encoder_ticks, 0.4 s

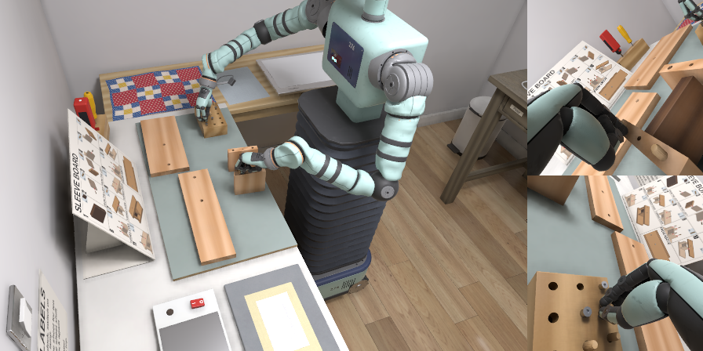R joints 26 52 -35 99 80 -62 6, 462 -236 931, 0 0 -100, 72 69 0, 0, tips 14 32 105, 20 42 105, 5 45 105. L joints 7 21 -17 118 47 -69 20, 435 117 971, 24 -24 -94, -83 45 -33, 0, tips 17 -37 68, 14 -40 105, 5 -37 63. Torso joints 368. Base. Camera 746 980 1867, -29 -65 -70, -93 36 5
2343,2645,1655,3175,2961,1342,2113,0,14,32,105,20,42,105,5,45,105,2127,2281,1849,3389,2583,1268,2276,0,17,-37,68,14,-40,105,5,-37,63,368,0,0,2048

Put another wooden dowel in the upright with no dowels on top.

2348,2647,1655,3177,2966,1337,2117,0,13,38,103,19,41,104,5,41,104,2128,2279,1846,3377,2580,1274,2271,0,17,-37,68,14,-45,106,5,-37,63,368,0,0,2048
